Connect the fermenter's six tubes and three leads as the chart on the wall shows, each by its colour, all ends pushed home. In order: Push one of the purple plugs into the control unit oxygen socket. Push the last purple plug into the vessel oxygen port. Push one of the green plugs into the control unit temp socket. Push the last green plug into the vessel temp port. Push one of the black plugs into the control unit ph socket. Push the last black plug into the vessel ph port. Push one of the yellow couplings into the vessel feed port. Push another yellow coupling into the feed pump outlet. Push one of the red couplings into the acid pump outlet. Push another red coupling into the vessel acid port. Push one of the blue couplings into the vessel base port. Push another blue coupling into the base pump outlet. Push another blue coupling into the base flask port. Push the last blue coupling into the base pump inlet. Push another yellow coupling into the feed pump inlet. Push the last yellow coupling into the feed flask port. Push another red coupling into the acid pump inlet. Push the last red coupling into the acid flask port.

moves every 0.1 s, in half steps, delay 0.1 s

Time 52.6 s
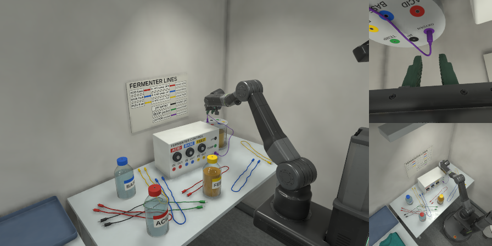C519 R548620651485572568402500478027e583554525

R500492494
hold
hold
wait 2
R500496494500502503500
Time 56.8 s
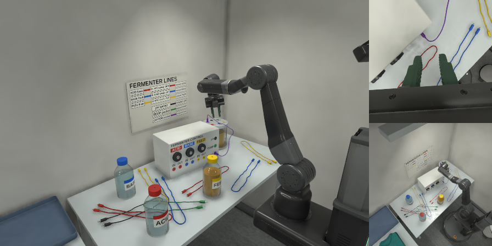C519 R552606584518597518598485486027e587533494

R513486455503562503500
R511486457504560501500
R513484458504558501500
R513484458504556498500
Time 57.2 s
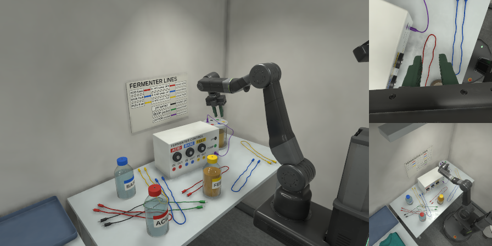C519 R555603574523597511581487443027e589531490

R513484461505554497500
R512486462505552497500
R513486464505548497500
R513486467505546497500
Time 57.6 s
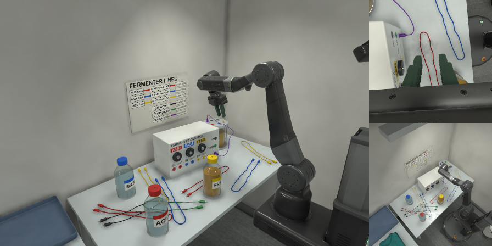C519 R558600566529596505552489415027e590529487

R512486468508544497500
R511486470507540495500
R511488472507536495500
R510490477507532495500
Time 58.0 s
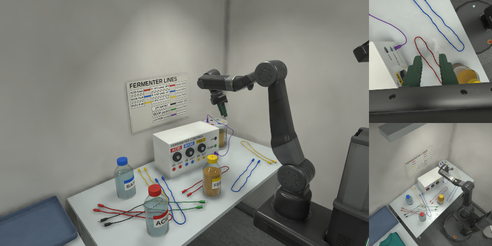C519 R560597560533594501522493403027e592528484

R509490478507530495500
R509490478505528497500
R509490481505524497500
R508492485504520495500
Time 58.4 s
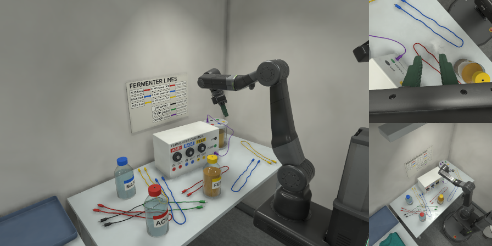C519 R562595556536593498501497400027e593527482

R505494488503516497500
R504496490503512497500
R505496491501510498500
R504496493501506498500
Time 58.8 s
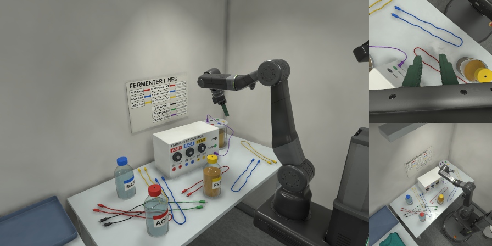C519 R562594554537593496491499400027e593527482

hold
hold
hold
B500502500
B500509500
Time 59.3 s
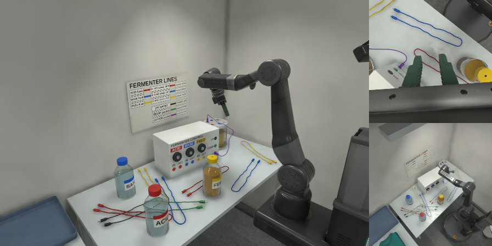C519 R562594554538593496490500401027e593527481

B500519500
B500530500
B500540500
B500548500
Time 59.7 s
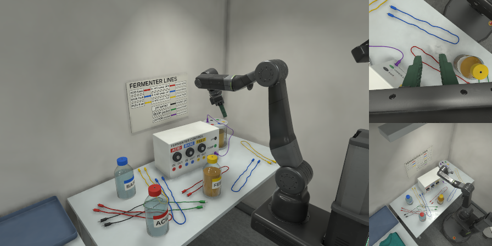C519 R555594547538593496490499401027e584527473

B500555500
B500560500
B500564500
B499565500
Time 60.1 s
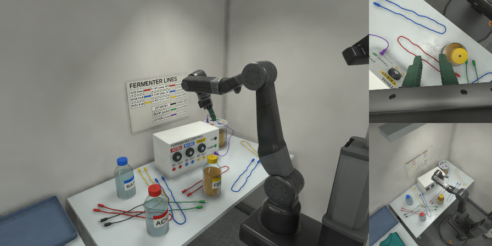C519 R537594530538593496490500401027e565527455

B499565500
B500564501
B500560501
B500555500
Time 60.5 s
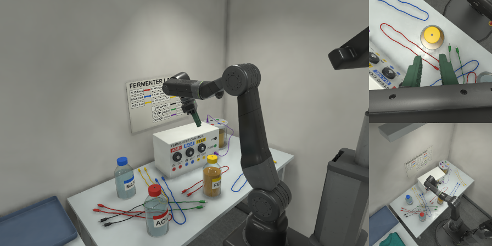C519 R515594510538593496490500401027e544527436

B500548500
B500540500
B500530500
B500520500
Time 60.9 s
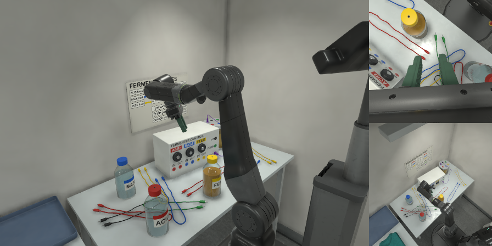C519 R500594497538592496490500401027e530527424

B500510500
hold
hold
hold
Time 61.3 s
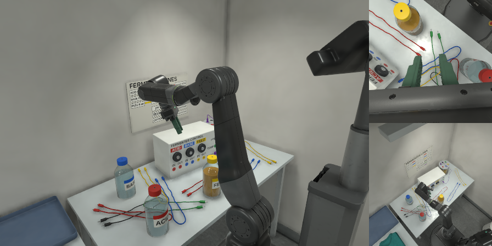C519 R498594494538593496490500401027e528527422

hold
R503510497500500497500
R505524497
R507542498498500493500
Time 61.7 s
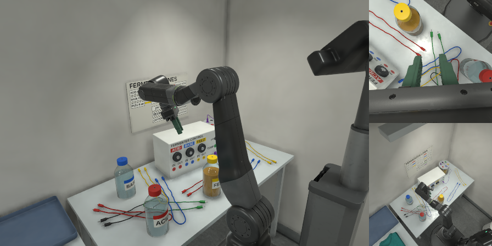C519 R498596494539592496490500401027e528527423

R510556498499500489500
R510574501499500486500
R513582501499500483500
R515586498499500483500
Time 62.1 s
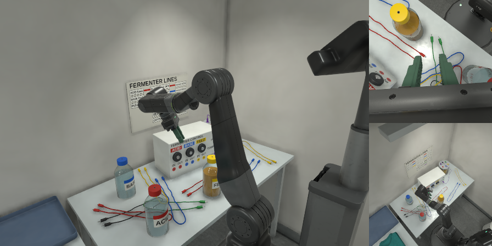C519 R500610494547588495490499401027e522530427

R517584496499500483500
R515586498499500483500
R514588499500500484500
R515590495499500486500
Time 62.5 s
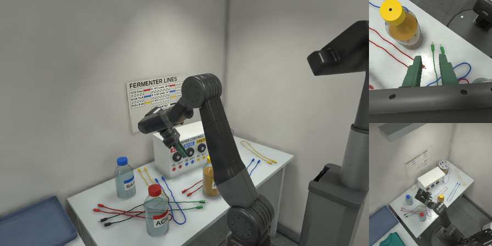C519 R503630494559581494490500401027e514536435

R515590492498500485500
R514592493499500486500
R514592496501500487500
R512590495499500492500
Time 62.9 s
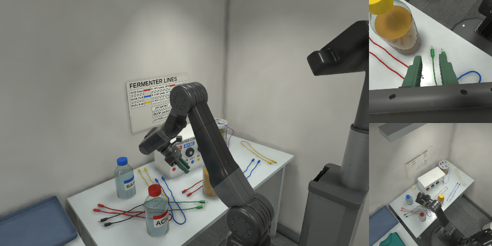C519 R506650493568573493489500401027e503546444

R507586495500498494500
R502578494
R498566496
R498546499
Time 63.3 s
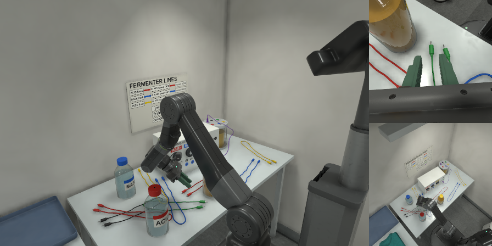C519 R507669492571570493490500400027e495555450

R500528500
hold
R501502498
hold
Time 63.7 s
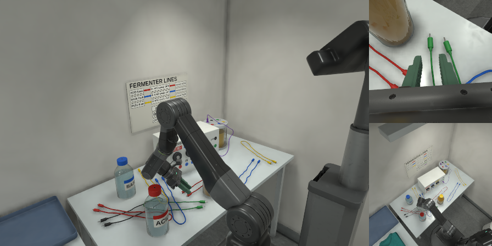C519 R507674493570571493490500400027e493558452

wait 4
R502500501
hold
hold
hold
R504502498
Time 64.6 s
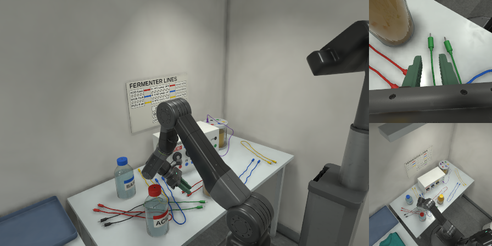C519 R507674493570571493490500400027e493558452

R510506498
R520514496500502500500
R530520497
R538526496
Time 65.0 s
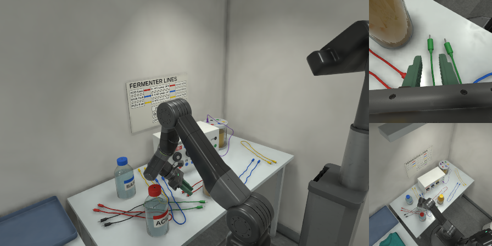C519 R511678492570571492489500401027e494559454

R541532493
R541534493
R535532496
R528526495
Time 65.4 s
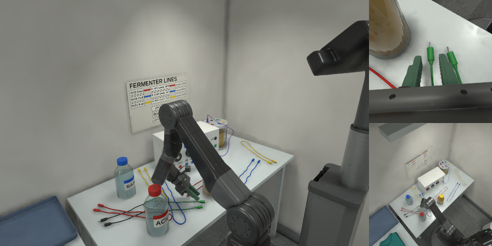C519 R519685492570571492489500401027e494562458

R521522494500502500500
R514516496
R510510498
R506504500
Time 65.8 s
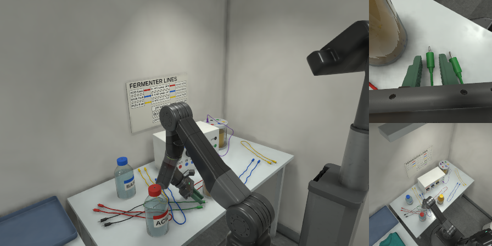C519 R522689491570570492488500401027e495564461

R503504500
R501502498
hold
hold
hold
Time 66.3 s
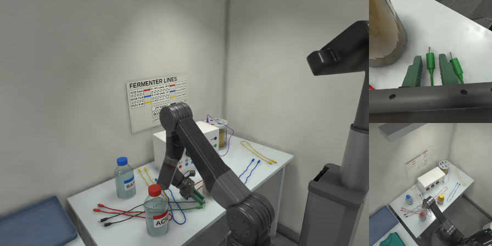C519 R523690491570570492488500401027e494565461

hold
R501502498
hold
R501502498
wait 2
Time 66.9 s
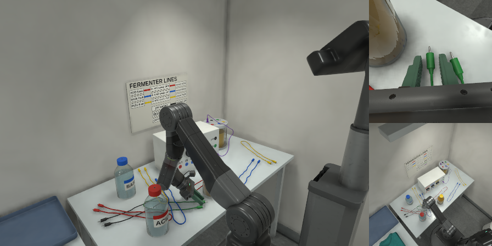C519 R523690491570570492488500401027e494565461

hold
R501498498500500500473
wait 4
R500500500
hold
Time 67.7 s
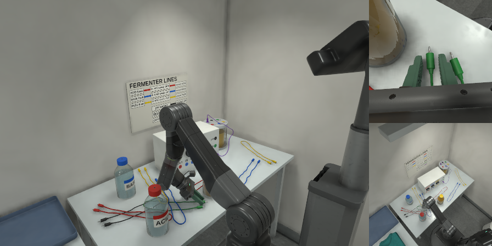C519 R523690491570570492488500401012e494565461

hold
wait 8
R501496498
R503492500
R504486498
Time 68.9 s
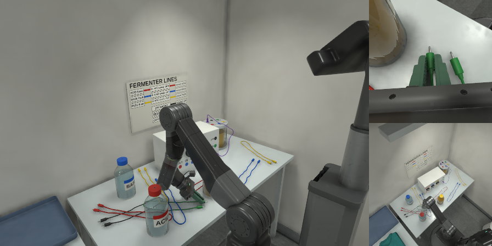C519 R523690491570570492488500401012e495565461

R505478497
R508468497500498500500
R511460496
R511454499502496501500
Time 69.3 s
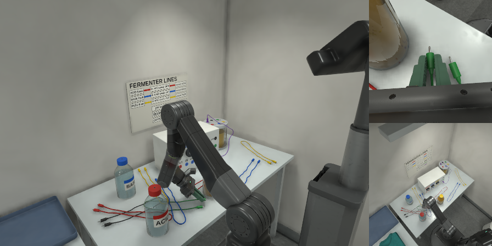C519 R524684491570571492489500401012e498559458

R510448501500492503500
R507442501499490502500
R507438501499488502500
R504436501500486503500
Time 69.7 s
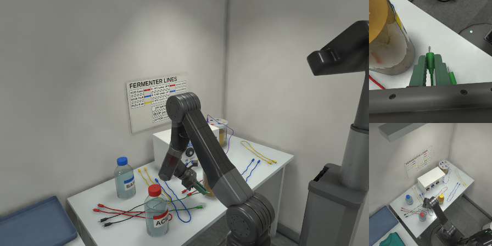C519 R526673491570572496495499400012e505549451

R502434501500484503500
R500432500500484503500
R502432501500484503500
R504434501500484503500
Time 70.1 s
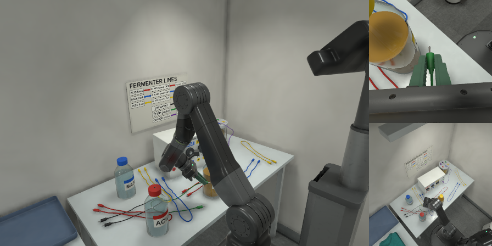C519 R526658492567574505508500400012e513539441

R507434501500484503500
R506434502500484503500
R503434503500484503500
R503436503500484503500
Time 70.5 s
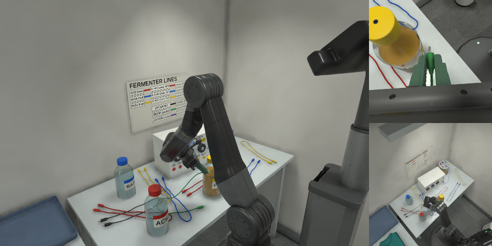C519 R527643493564575513520500402012e522531430

R503436503500482503500
R500438503499480502500
R496440505499478502500
R493440508499474502500
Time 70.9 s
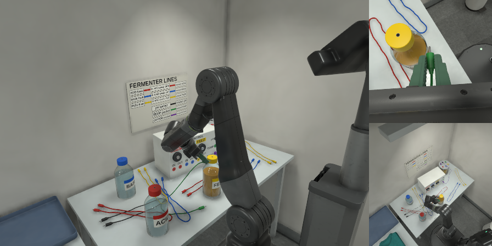C519 R527629493560577522534500406012e531526420

R492442509500474500500
R490442505500474500500
R489444504499472502500
R488444505500472503500
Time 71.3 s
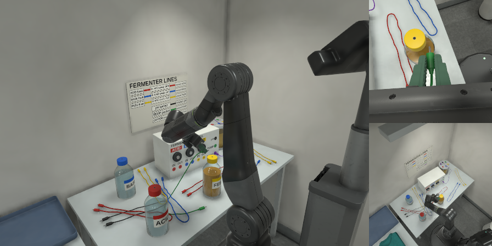C519 R525616495554577533553499415012e540523411

R486442509502472501500
R488442511500472500500
R488444511500472500500
R489444509500472500500
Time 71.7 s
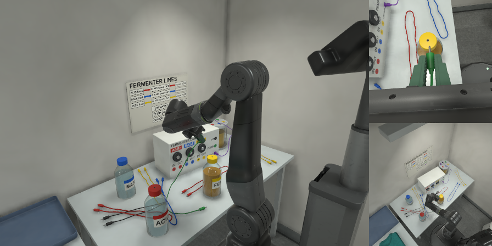C519 R522604497545578544570500429012e547522404

R489442506499472502500
R489440506499472502500
R489440509500472500500
R488444508500472500500
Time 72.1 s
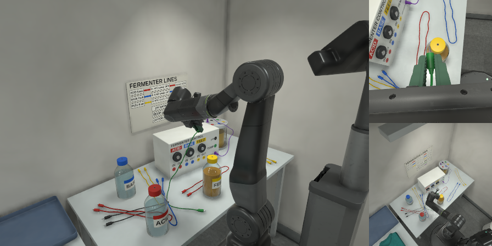C519 R519591499534578552584500446012e553521398

R486444507500472500500
R485444508500472500500
R482448511500472503500
R477452514502472501500
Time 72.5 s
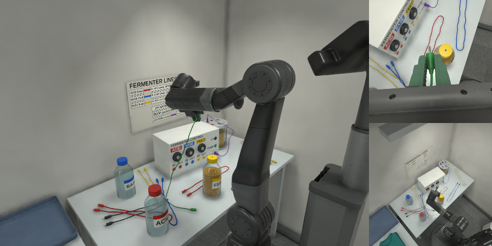C519 R516579501521579558594500465012e557522394

R472452513500472500500
R470452516500472500500
R470454519502472501500
R469456518502472501500
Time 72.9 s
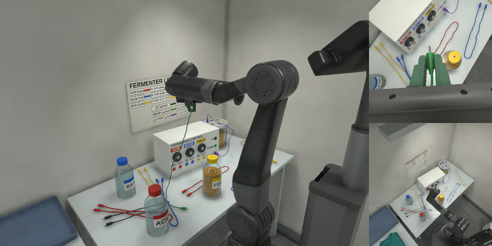C519 R510568504508579561599501486012e557522394

R467456516503472500500
R469456518503472500500
R470456519502472501500
R470458519502472501500
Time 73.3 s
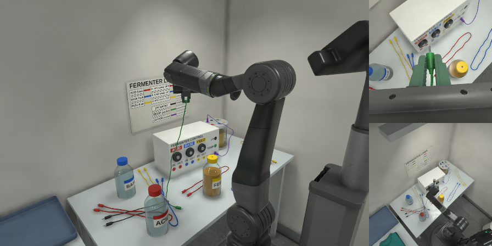C519 R502558508494578563600501508012e555521396

R467458516500472500500
R468456515500472500500
R469456518503470500500
R469456518503470500500
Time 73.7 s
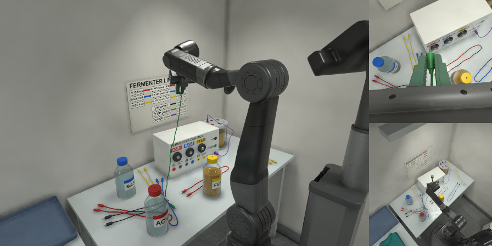C519 R495549512481577560595501530012e552521400

R467456516502472501500
R471460515502474501500
R475464513502478501500
R479470508500482500500
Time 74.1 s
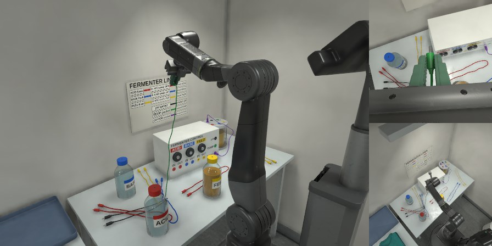C519 R489540516468577556587500549012e547522405

R483476507500484500500
R489484506502490501500
R495490503502494501500
hold
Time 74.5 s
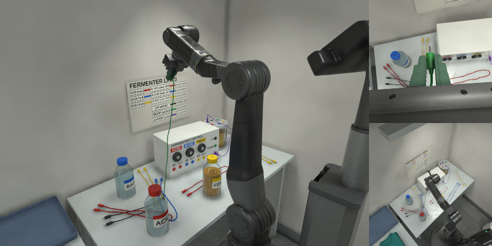C519 R485536518463576553582500557012e545522409

hold
hold
hold
hold
